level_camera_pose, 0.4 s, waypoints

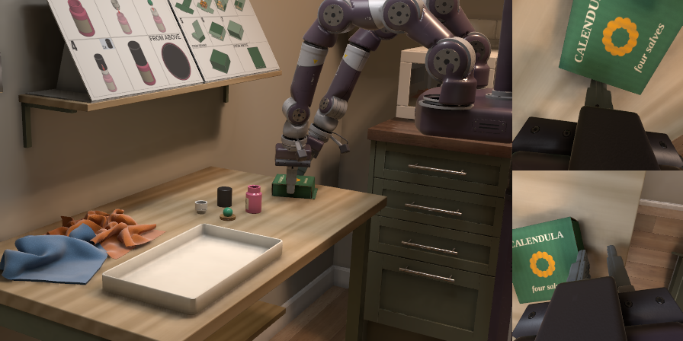R 144 523 2028, -39 92 5, 17 2 98, 29. L 112 527 1883, -1 99 15, 100 1 0, 0. Base. Camera 560, 1 25 97, 100 -3 0
R536631757461592505517502598029 L528632721499599515600501500000 B500500500

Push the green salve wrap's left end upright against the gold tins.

R536631757461592504517503598030 L528632720499599515600501500000 B500499500
